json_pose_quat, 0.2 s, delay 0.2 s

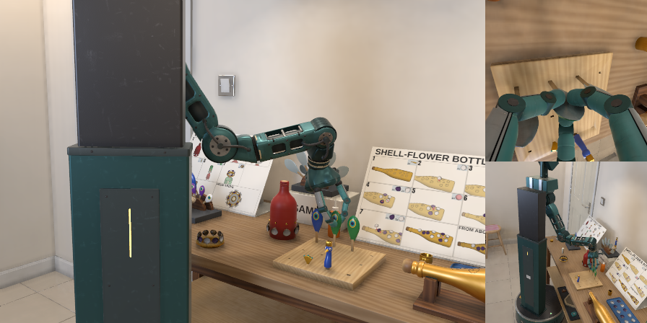R 88 -492 91, -26 -31 -91, -89 -29 35, 6, tips 0 -10 150, 9 5 150, -12 7 153. Base. Camera -1009 -168 424, 99 -6 -16, -6 -100 2
{"arm": {"position": [0.088, -0.492, 0.091], "rotation": [0.206, 0.802, -0.560, -0.019], "gripper": 0.006, "thumb": [0.000, -0.010, 0.150], "index": [0.009, 0.005, 0.150], "middle": [-0.012, 0.007, 0.153]}, "base": [0.000, 0.000, 0.000]}

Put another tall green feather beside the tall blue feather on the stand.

{"arm": {"position": [0.091, -0.489, 0.126], "rotation": [0.206, 0.802, -0.560, -0.018], "gripper": 0.000, "thumb": [0.000, -0.002, 0.146], "index": [-0.004, 0.000, 0.143], "middle": [0.008, -0.005, 0.140]}}
